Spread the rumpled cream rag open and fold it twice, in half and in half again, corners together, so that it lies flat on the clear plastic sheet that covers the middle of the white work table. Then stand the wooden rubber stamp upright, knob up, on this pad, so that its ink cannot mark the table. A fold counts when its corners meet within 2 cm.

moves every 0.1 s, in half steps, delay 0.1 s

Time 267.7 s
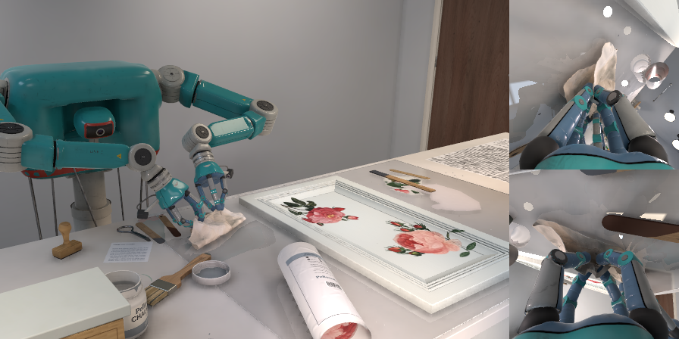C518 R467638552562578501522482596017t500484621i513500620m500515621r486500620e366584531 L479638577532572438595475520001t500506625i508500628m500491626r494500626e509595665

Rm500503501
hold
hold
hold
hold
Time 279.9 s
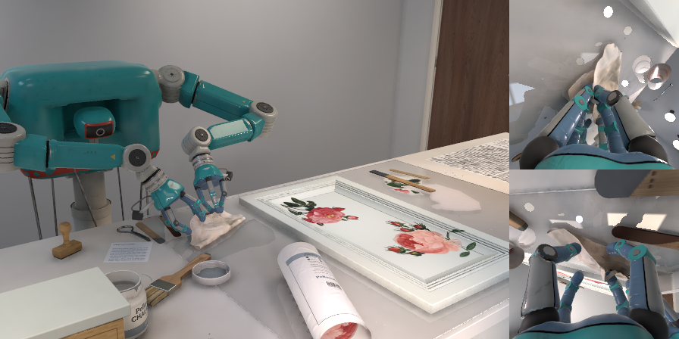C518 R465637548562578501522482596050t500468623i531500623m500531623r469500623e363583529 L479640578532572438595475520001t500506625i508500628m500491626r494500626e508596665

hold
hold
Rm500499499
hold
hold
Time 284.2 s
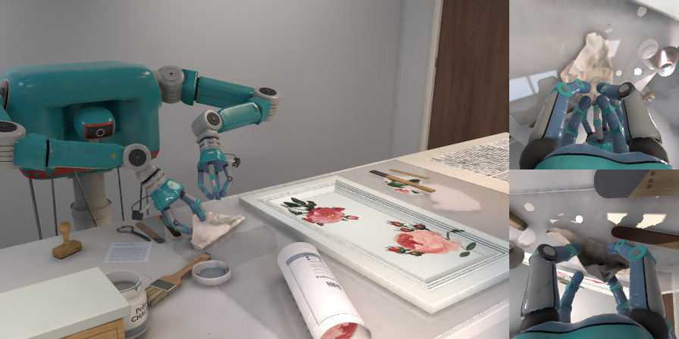C518 R465637548562578501522482596050t500468623i531500623m500532623r469500623e363582528 L479630579515576436598481501014t500513623i514500623m500486623r488500623e512585672

L508494475504522508500t500496500i495500500m500505500r505500500
L509496474504524508500t500495500i495500500m500505500r505500500e505476494
L507496472502526510500t500495500i495500500m500505500r506500500
L506496471502526510500t500495500i495500500m500505500
L504496470504522508500t500495500i494500500m500506500r505500499
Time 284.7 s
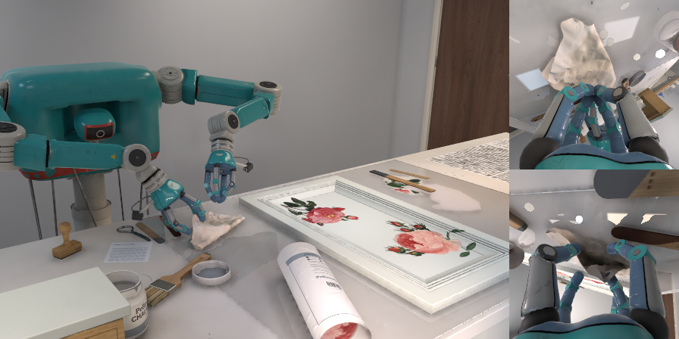C518 R465637548562578501522482596050t500468623i531500623m500532623r469500623e363583528 L480630571494578438597490478003t500508624i508500624m500491624r493500625e513580670

L503498468504520508500t500495498i493500497m500507497r508500496
L502502466504520508500t500491495i488500493m500512493r514500493
L501502462502520507500i489500494m500511494r512500494
L499504460502520507500t500491495i488500493m500512493r513500493
L499506463503520505500i488500494m500512494
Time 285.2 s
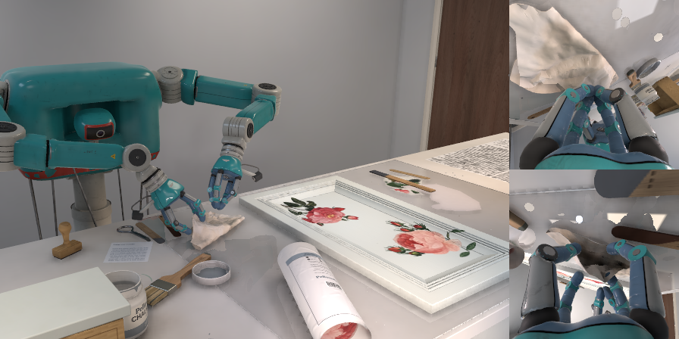C518 R465637548562578501522482596050t500468623i531500623m500532623r469500623e363583528 L481631561476579443591498460000t500506624i507500624m500493624r494500625e512580662

L497508469503518505500
L495508475502516507500
L494506482501514506500
L493508486500510503500
L494510492
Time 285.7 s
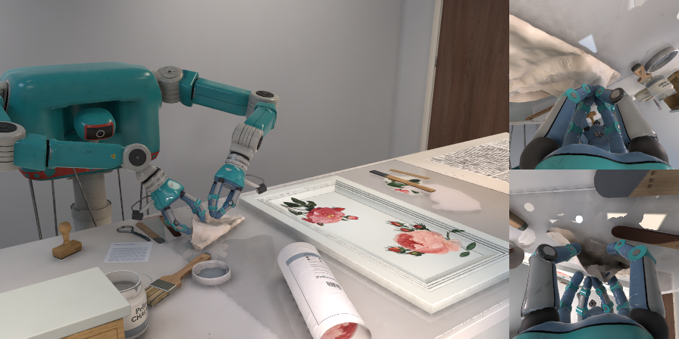C518 R465637548562578501522482596050t500468623i531500623m500532623r469500623e363583528 L480634554463578450584505446000t500506624i507500625m500493624r494500625e509584652

L494512495
L495512496
L497510497
L496508499
L496506499r515500495
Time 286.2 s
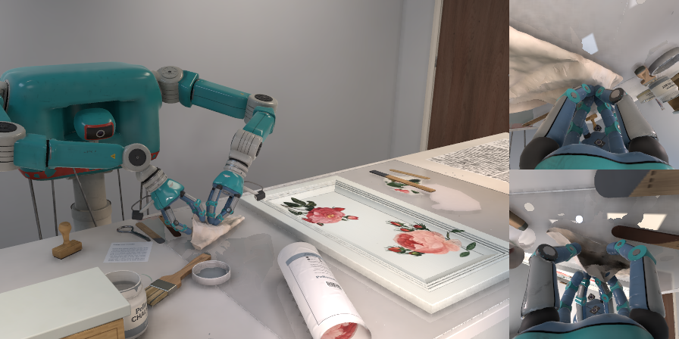C518 R465637548562578501522482596050t500468623i531500623m500532623r469500623e363583528 L479638552463578450583505445000t500506624i507500625m500493624r494500625e508587650

hold
hold
Lr515500493
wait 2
L499498502
L499500502
L497502500
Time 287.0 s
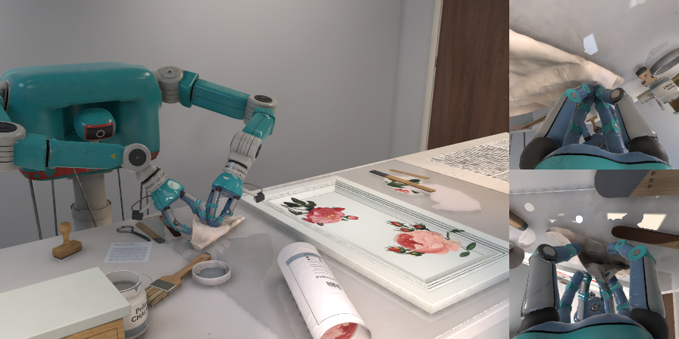C518 R465637548562578501522482596050t500468623i531500623m500532623r469500623e363583528 L478638552463578450583505445000t500507624i507500625m500493625r494500627e508587649

L497502500
L497502500
L497504500
L497504500
L497502500
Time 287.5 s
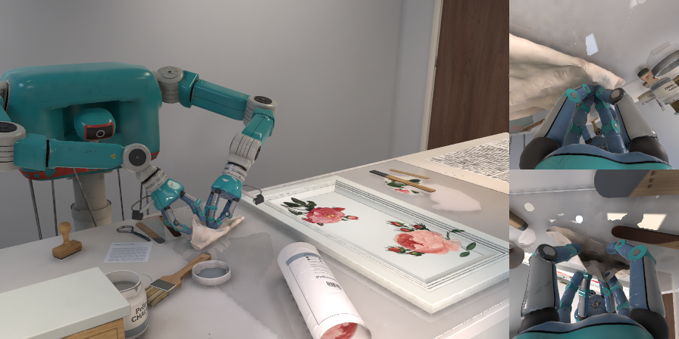C518 R465637548562578501522482596050t500468623i531500623m500532623r469500623e363583528 L478640551463578450583505445000t500507624i507500625m500493625r494500627e507588649

L497500500
L497500500
hold
L499498502
hold
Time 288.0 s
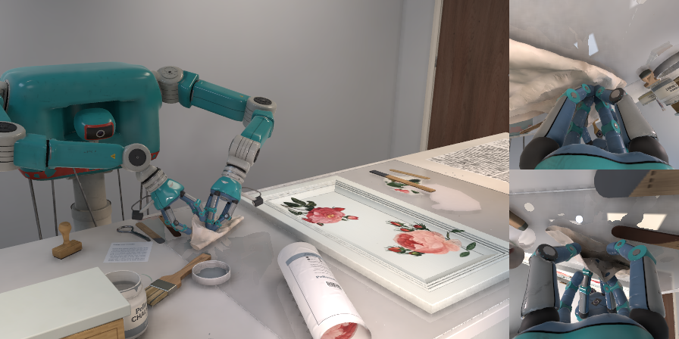C518 R465637548562578501522482596050t500468623i531500623m500532623r469500623e363583528 L477641551463578450583505445000t500507624i507500625m500493625r494500627e507589649

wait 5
L499498502
hold
L499500502
L499500502
L499500502
L499500502
hold
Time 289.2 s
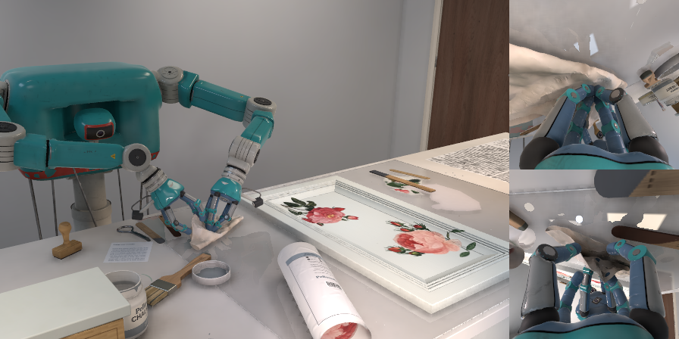C518 R465637548562578501522482596050t500468623i531500623m500532623r469500623e363583528 L477642551463578450583505445000t500507624i507500625m500493625r494500627e507589649

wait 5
R497496503 L499498502
R497494503
R497494503 L500500500
R497494503
R496494505
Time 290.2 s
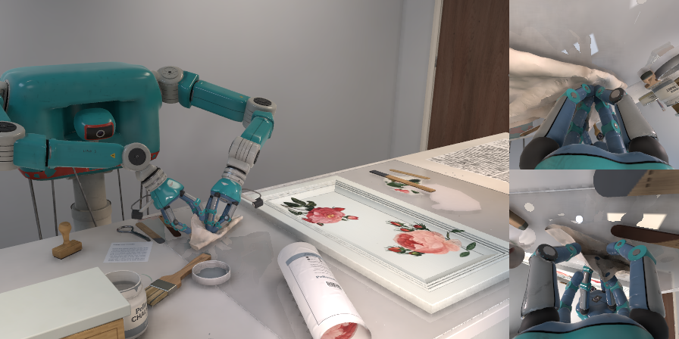C518 R465637548562578501522482596050t500468623i531500623m500532623r469500623e363582528 L477642551463578450583505445000t500507624i507500625m500493625r494500627e507590648

R495492506
R495492506 L497496503
R496492505
R496494505
R496494505
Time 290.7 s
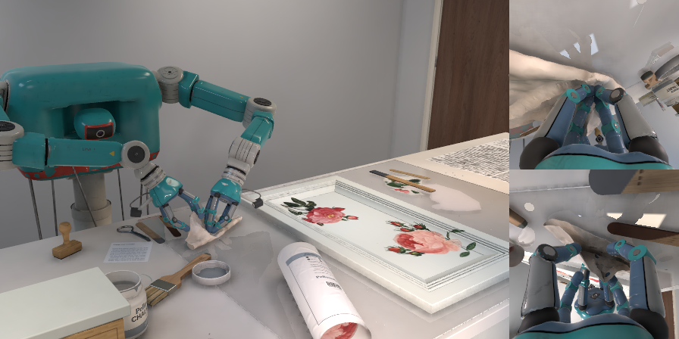C518 R464636549562578501522482596050t500468623i531500623m500532623r469500623e362582528 L477642551463578450583505445000t500507624i507500625m500493625r494500627e507590649

R496494505
R496492505
R496492505
R496494505
R496494505
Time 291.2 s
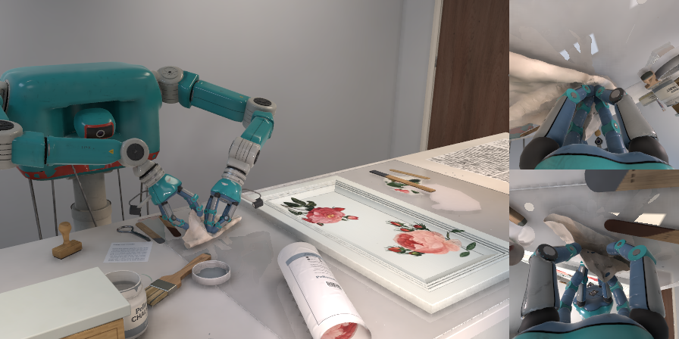C518 R463635550562578501522482596050t500468623i531500623m500532623r469500623e362581527 L477642551463578450583505445000t500507624i507500625m500493625r494500627e507590649

hold
hold
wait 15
L500498500
L500500500
R499496502
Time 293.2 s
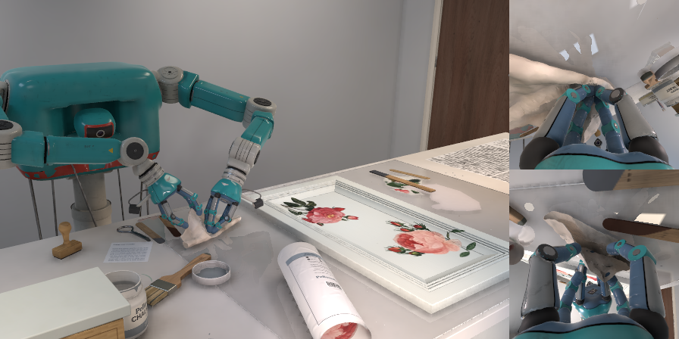C518 R463634550562578501522482596050t500468623i531500623m500532623r469500623e362581527 L477642551463578450583505445000t500507624i507500625m500493625r494500627e507590648

L499500502
L499500502
L499500502
hold
L499500502
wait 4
L497500500
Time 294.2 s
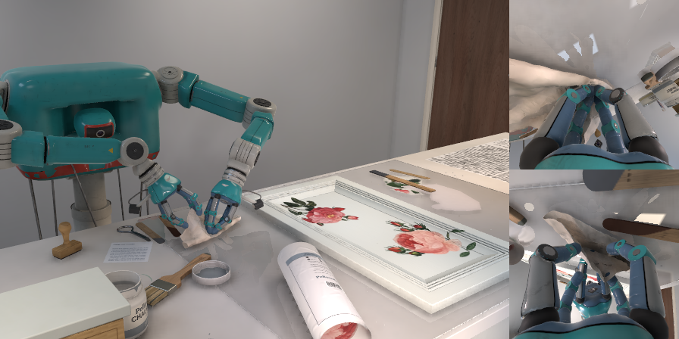C518 R463634550562578501522482596050t500468623i531500623m500532623r469500623e362581527 L477643551463578450583504445000t500507624i506500624m500493625r494500627e507590648

R497494503m500500501
L499502502
R497494503
R497494503m500499500
R496494502
R496492502
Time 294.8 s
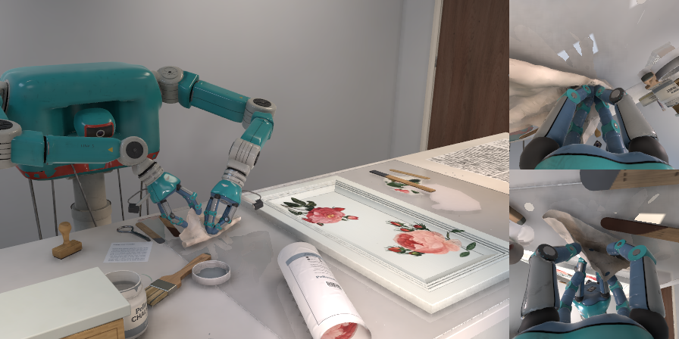C518 R462634551562578501522482596050t500468623i531500623m500532624r469500623e361581527 L477643551463578450583504445000t500507624i506500624m500493625r494500627e507590648

R496492505m500500499
R498492506
R498492506
R496492505
R496492505
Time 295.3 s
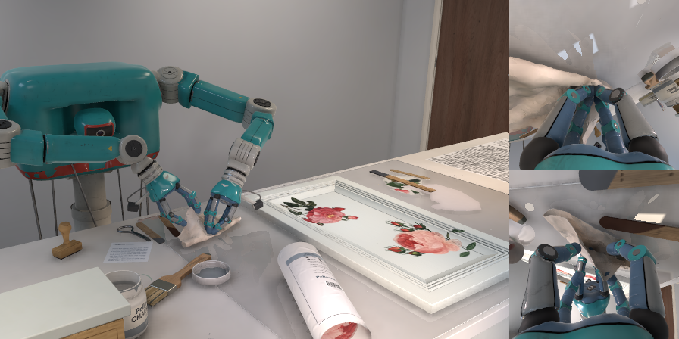C518 R462633551562578500522482596049t500468623i531500623m500531623r469500623e361581527 L477643551463578450583505445000t500507624i506500624m500493625r494500627e507590648

R496492505m500501499
hold
R496492502
hold
hold
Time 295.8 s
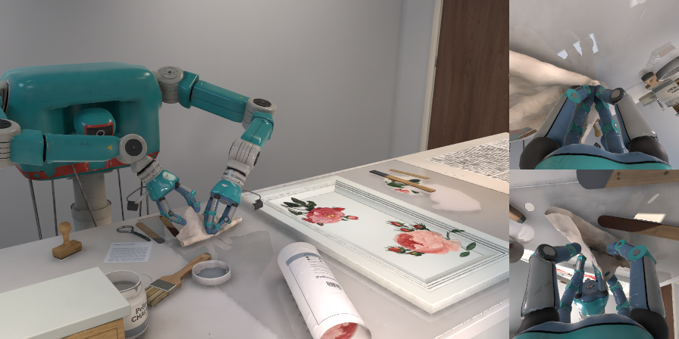C518 R461633552562578500522482596050t500468623i531500623m500531623r469500623e361580527 L477643551463578450583505445000t500507624i506500624m500493625r494500627e507590648

Rm500501499
hold
hold
hold
hold
hold
hold
hold
hold
hold
hold
Rm500499500
hold
hold
hold
hold
Rm500501499
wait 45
Rm499500500
hold
hold
hold
hold
hold
hold
hold
hold
hold
Rm500500499
hold
hold
Rm500501499
hold
hold
hold
hold
hold
hold
hold
hold
hold
hold
hold
hold
hold
hold
hold
hold
hold
hold
hold
hold
Rm500499500
hold
hold
Rm500500499
hold
Rm500501499
hold
hold
hold
hold
hold
hold
hold
hold
hold
hold
hold
hold
hold
hold
hold
hold
hold
hold
hold
hold
hold
hold
hold
hold
hold
hold
hold
hold
hold
hold
hold
Rm500501499
hold
hold
hold
hold
hold
hold
hold
hold
Rm499500500
hold
R499496502
R500498500
R501500498 L500500503
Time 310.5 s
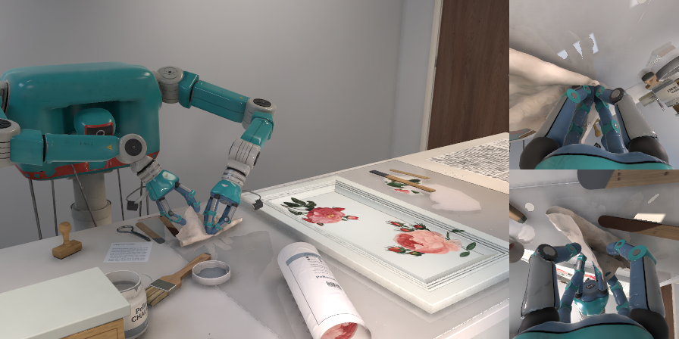C518 R461633552562578500522482596051t500468623i531500623m500532623r469500623e361580527 L477643551463578450583505445000t500507624i506500624m500493625r494500627e507590648

R503502497
R505502497
R505504497
R505504494 L500498503
R504504493
